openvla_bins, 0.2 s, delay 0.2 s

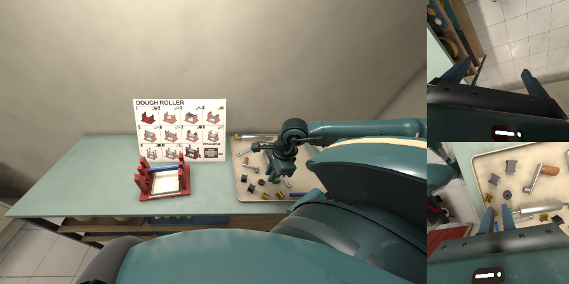R 210 125 527, -4 73 69, -6 -69 72, 18. L -486 287 148, 0 73 69, -48 60 -63, 110. Base. Head -31 43. Camera 563, 0 -73 -69

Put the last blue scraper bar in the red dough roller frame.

171 138 130 128 132 129 42 128 128 128 128 128 128 255 128 128 128 128 128
